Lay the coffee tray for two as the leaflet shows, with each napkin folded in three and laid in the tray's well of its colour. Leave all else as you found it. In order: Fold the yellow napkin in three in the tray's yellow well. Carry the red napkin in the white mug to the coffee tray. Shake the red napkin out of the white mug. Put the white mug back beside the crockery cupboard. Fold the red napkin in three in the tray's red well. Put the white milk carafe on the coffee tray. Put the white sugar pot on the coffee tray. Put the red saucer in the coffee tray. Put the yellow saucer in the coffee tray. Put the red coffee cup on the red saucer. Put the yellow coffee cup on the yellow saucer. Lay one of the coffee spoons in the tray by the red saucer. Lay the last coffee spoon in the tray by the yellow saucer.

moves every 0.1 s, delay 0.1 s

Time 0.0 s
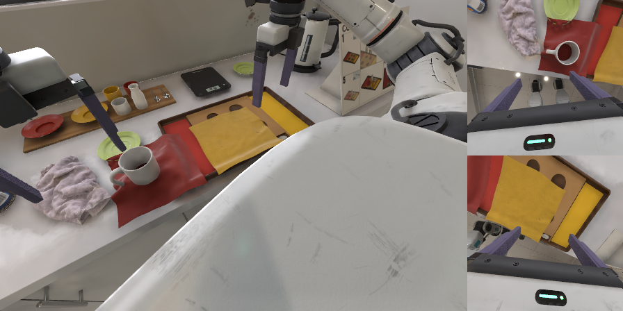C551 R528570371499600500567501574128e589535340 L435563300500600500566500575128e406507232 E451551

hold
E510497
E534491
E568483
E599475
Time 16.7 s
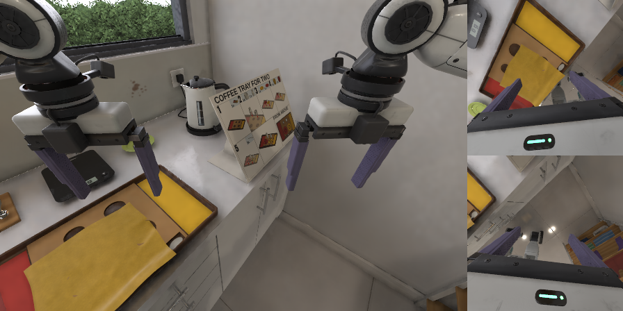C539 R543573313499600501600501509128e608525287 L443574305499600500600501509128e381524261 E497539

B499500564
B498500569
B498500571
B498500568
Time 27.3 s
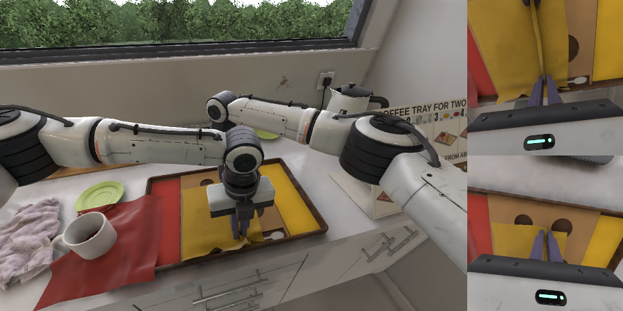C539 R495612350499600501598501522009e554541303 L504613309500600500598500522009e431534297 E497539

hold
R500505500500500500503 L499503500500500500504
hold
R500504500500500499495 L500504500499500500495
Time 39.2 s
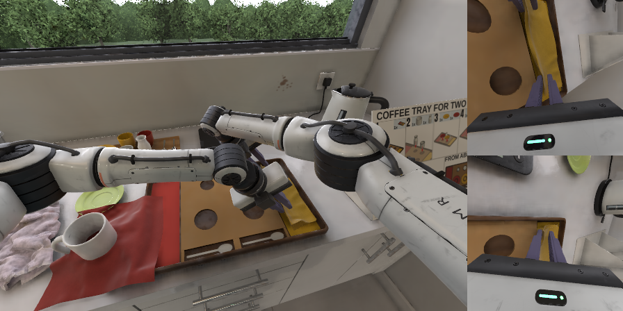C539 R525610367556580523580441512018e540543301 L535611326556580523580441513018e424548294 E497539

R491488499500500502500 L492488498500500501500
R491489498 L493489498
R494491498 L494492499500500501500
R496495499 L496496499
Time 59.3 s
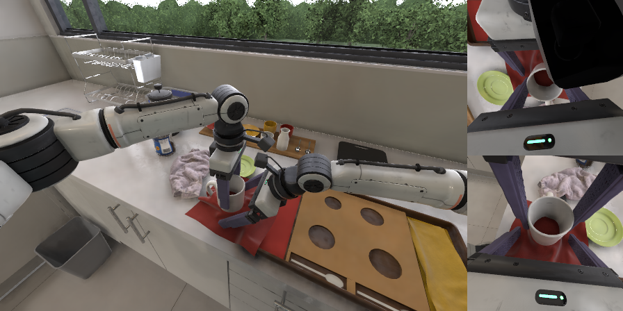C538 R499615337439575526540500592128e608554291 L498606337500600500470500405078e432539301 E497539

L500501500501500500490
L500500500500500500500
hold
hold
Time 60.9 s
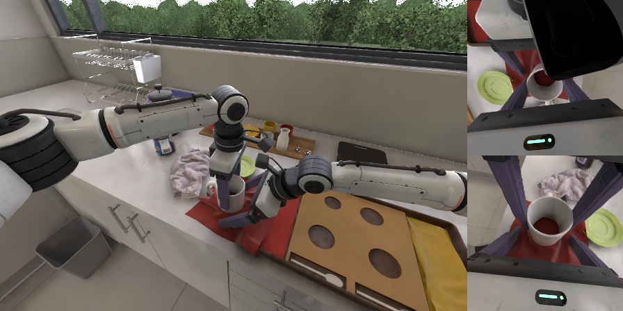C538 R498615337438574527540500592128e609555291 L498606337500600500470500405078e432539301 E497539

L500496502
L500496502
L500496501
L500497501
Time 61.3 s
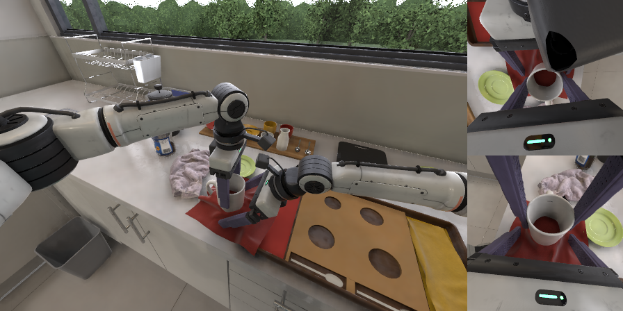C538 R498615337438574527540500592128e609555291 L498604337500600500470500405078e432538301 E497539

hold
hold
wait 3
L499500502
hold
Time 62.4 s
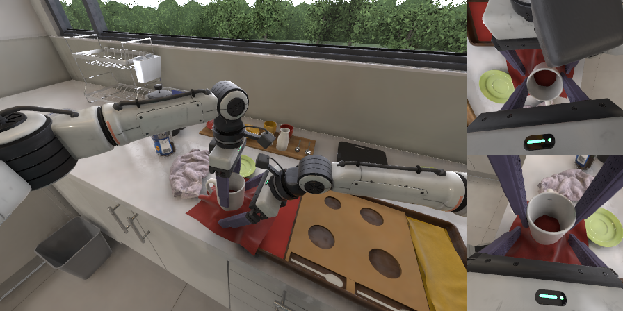C538 R498615337438574527540500592128e609555291 L498604337500600500469500405078e432538301 E497539

hold
L500499501
L500497501
L500496502
L500496502
L500496501
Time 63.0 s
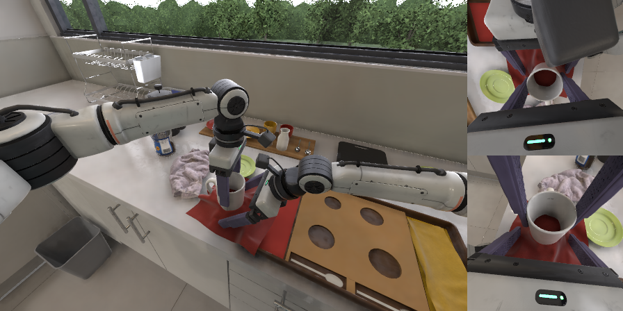C538 R498615337438574527540501592128e609555291 L498603338500600500469500405078e432538301 E497539

L500496501
L500496502
hold
L500498501
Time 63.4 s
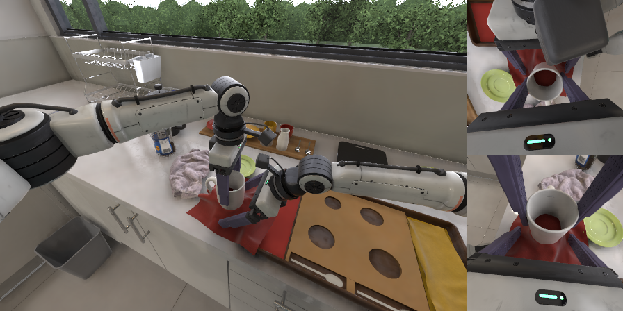C538 R498615337438574527540501592127e609555291 L498602338500600500469500405078e432537301 E497539

hold
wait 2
L500497501
L500496502
L500495502
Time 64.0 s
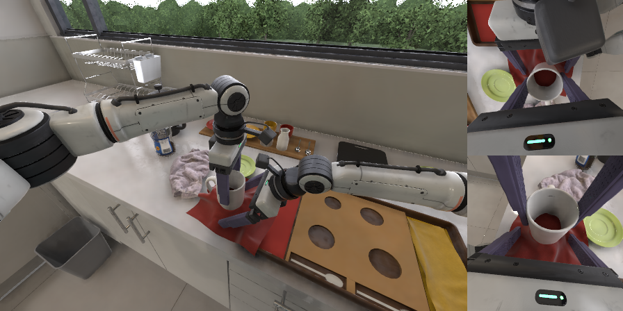C538 R498615337438574527540501592127e609555291 L498601338500600500469500405078e432537301 E497539

L500494501
L500494501
L500495501
L500495501
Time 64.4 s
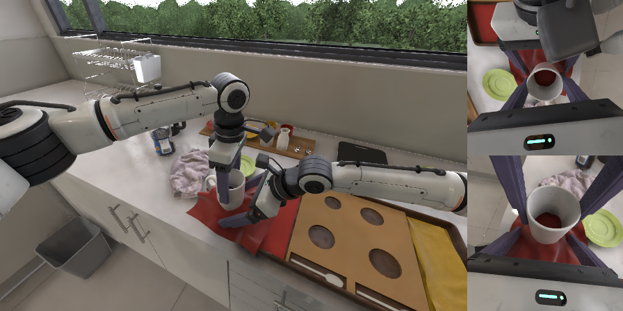C538 R498615337438574526540500592127e609555291 L498600337499600500469500405078e432537301 E497539

hold
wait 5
L500495501
L500494501
L501493501
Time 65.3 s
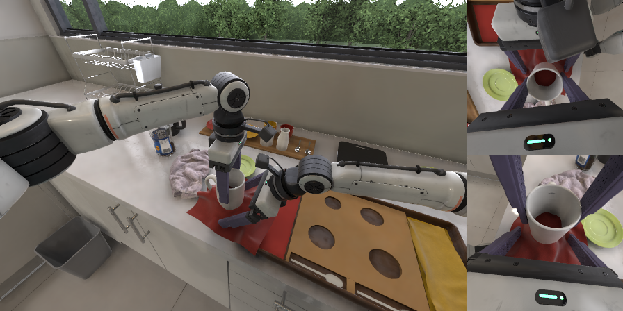C538 R498615337438574527540500592127e609555291 L498600337499600500469500405078e432536301 E497539

L501493501
L500493501
hold
hold
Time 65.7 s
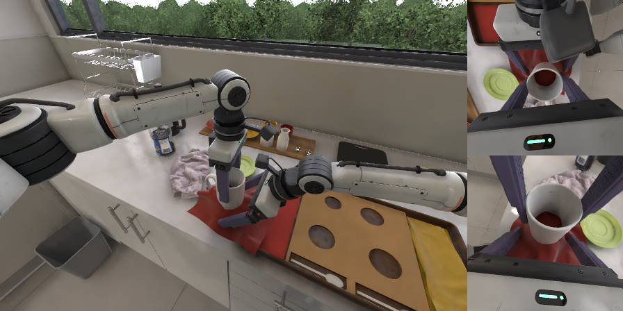C538 R498615337438573527540499592126e609555291 L498599337499600500469500405078e433536301 E497539

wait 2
R503518497
L501496502
L501495502
L501494502
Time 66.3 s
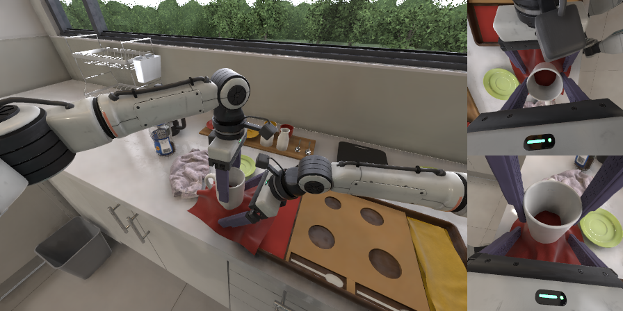C538 R498615337438573527540500592127e609555291 L498598337499600500469500405078e433536301 E497539

L501494502
L501493502
L501492502
hold
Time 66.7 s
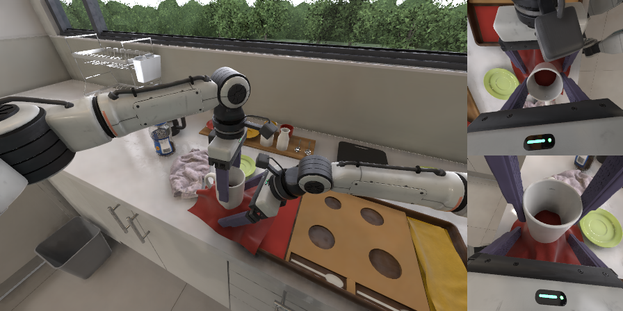C538 R498615337438573527540500592126e609555291 L498598337499600500469500405078e433535301 E497539

hold
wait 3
L501493502
L501492502
L500492502
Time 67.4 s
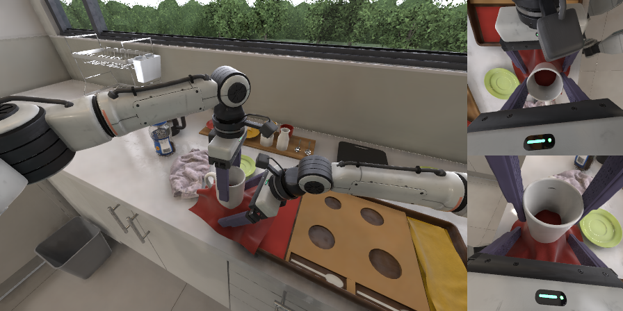C538 R498615337438573527540500592126e609555291 L498597337499600500469500405078e433535301 E497539

L500491502
L501490502
L501490502
hold
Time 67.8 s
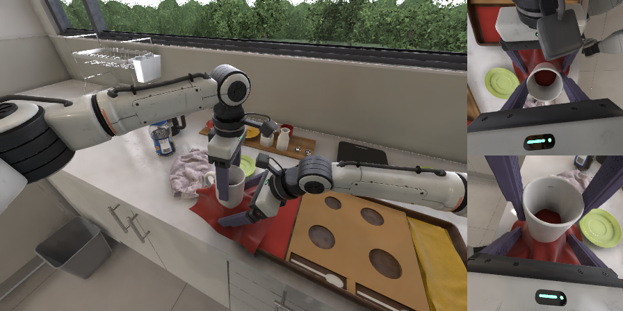C538 R498615338438573528540500592126e609555291 L498597337499600500469499405078e433535300 E497539

hold
hold
R503522495
R503524495
R504526495
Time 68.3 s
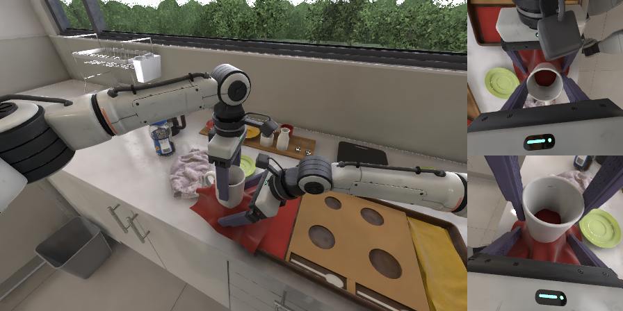C538 R498615338437573528540500592126e609555291 L498597337499600500469500405078e433535300 E497539

R504527495
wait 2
R505528495
L501490502
L501489501
L501488501
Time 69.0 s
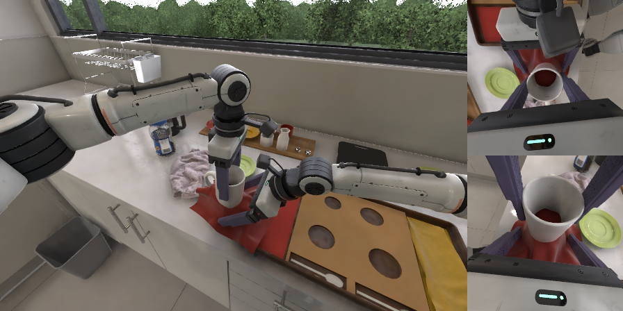C538 R498615338436572528540500592126e609556291 L498597337499600500469500405078e433535301 E497539

L500487502e498491499
L501487502e499491499
L501487502e499492499
hold
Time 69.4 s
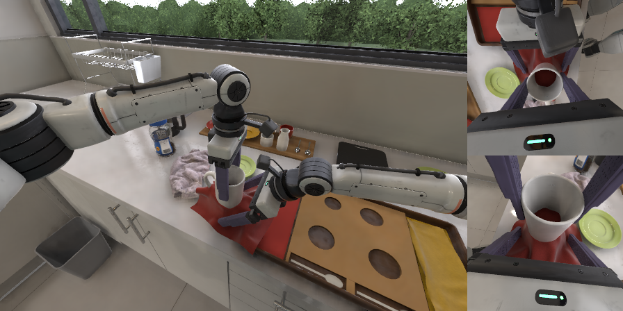C538 R498615338436572528540500592125e609556290 L498597337499600500469500405078e433534301 E497539

R505529494
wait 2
L501487502
L501486502
L501485502
L501484502
hold
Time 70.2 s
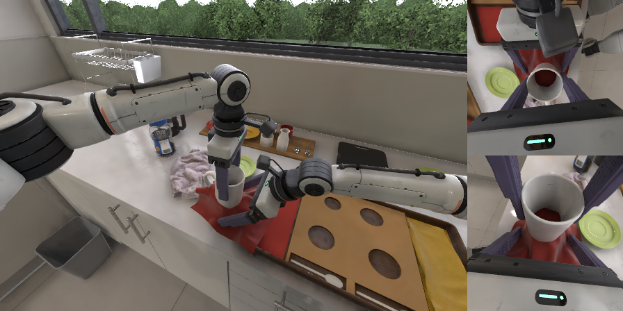C538 R498615338436572528540500592125e609556290 L497597337499600500469500405078e433534300 E497539

L501484502
L501483502
hold
hold
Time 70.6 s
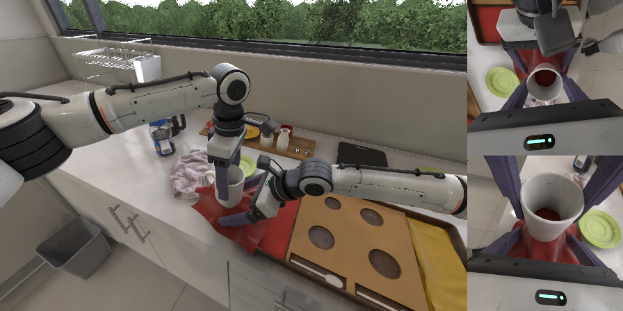C538 R498615338436571528540500592125e609556290 L497596337499600500469500405078e432534300 E497539

hold
L502489502
L502493502
L502495502
L501498502
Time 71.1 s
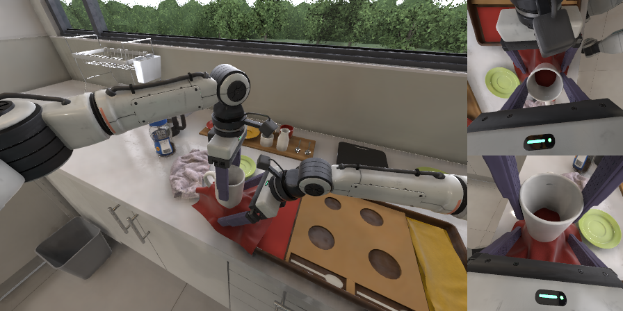C538 R498615338436572528540500592126e609556290 L498597337499600500469500405078e432534300 E497539

L501501502
R505529493 L501503502
L501506501
L500508501
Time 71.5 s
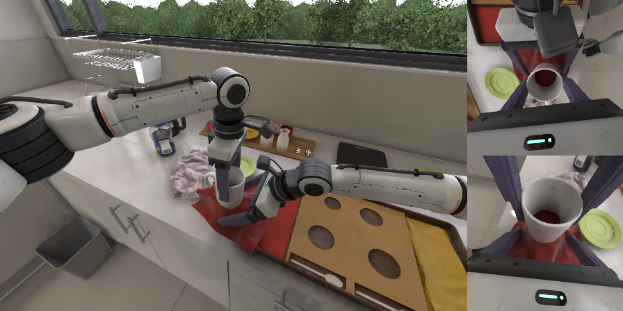C538 R498616338436571528540500592127e609556291 L498598338500600500469500405078e432536301 E497539

R506530493 L500506501
hold
hold
hold
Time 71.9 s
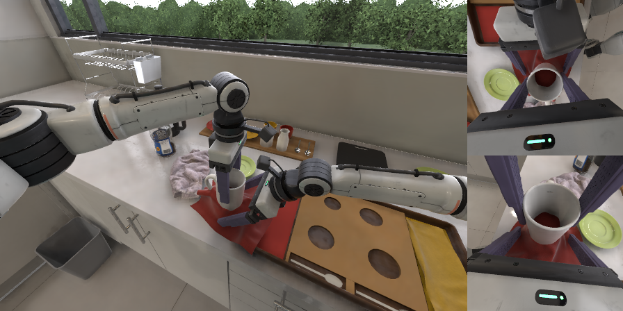C538 R498616338436571528540500592127e609556291 L498600338500600501470501405078e432537301 E497539

hold
hold
L499502501
hold
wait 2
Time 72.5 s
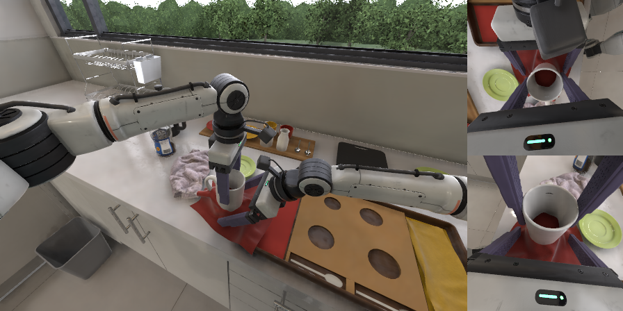C538 R498615338436571528540500592127e609556291 L498601337500600500469500405078e432537301 E497539

hold
L500502502
L500505502
L500506502
L499506502
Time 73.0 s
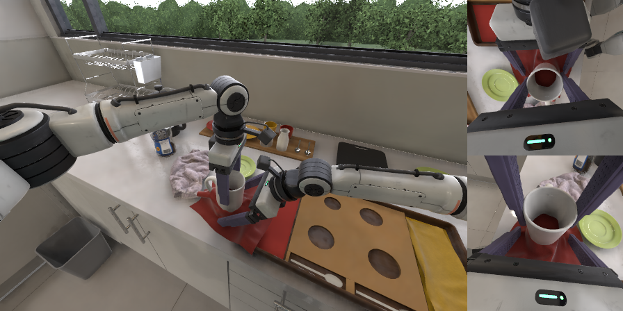C538 R498615338436571528540500592127e609556291 L498602338500600500470500405078e432538301 E497539

L499506502
L499506501
L499506502
L499506502
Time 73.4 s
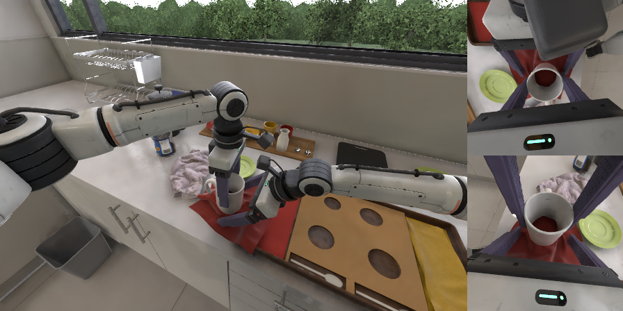C538 R498615338436571528540500592127e609556291 L497605338500600500469500405078e432539301 E497539

L500506502
L500506501
L500505501
hold
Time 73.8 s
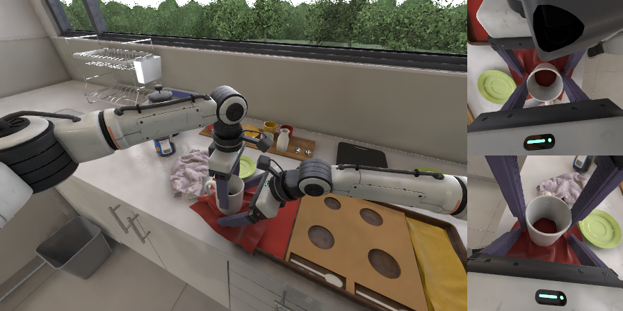C538 R498616339436571528540500592127e609556291 L497606338500600501470501405078e431540301 E497539

L500501502
hold
R506530494
hold
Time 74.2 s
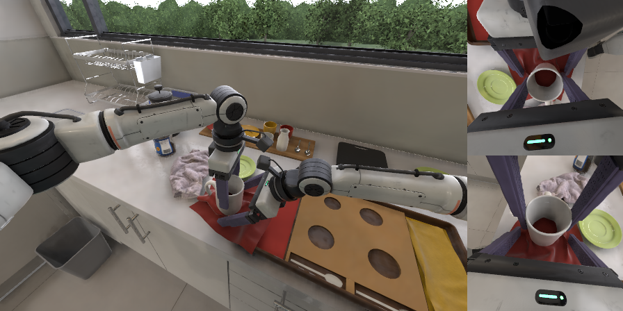C538 R497615339436571528540500592127e609556291 L497606338500600500470500405078e432540301 E497539

hold
hold
L500502501500500500522
hold
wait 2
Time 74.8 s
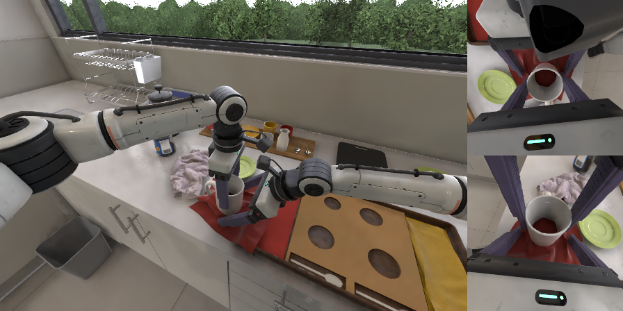C538 R498616339436571528540500592127e609556291 L497606338500600501469501405084e431540301 E497539

hold
hold
L500501502
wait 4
L500501502
hold
hold
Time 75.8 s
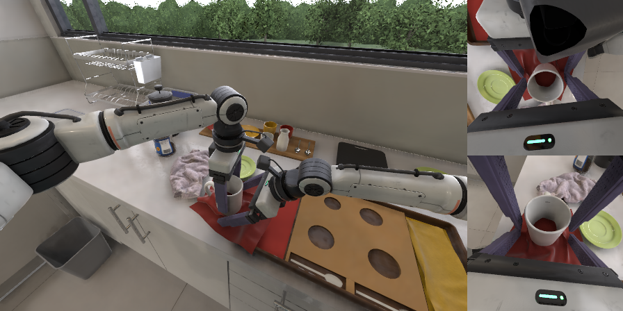C538 R498616339436571528540500592127e609556291 L497606338500600501470501405100e432540301 E497539

R506529493 L500499502
R507527493496500492500 L500495502
R509523492 L500489502
R511519491496500491500 L500484502499500500496
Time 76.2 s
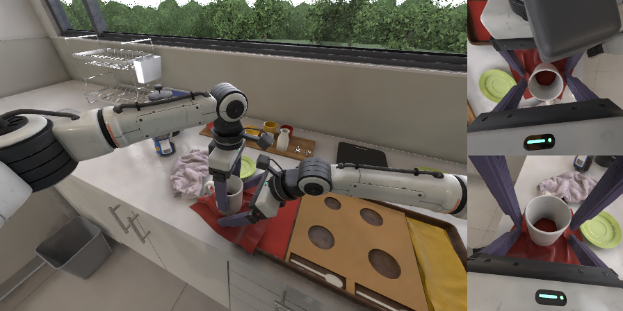C538 R498615338437573527540500592128e609556291 L497603338500600501470501405100e432539301 E497539

R511515491496500491500 L499481502
R510510492496500492500 L498480503500500500492
R508505494496501493500 L497482506
R506499496497502495500 L496483508499499499492
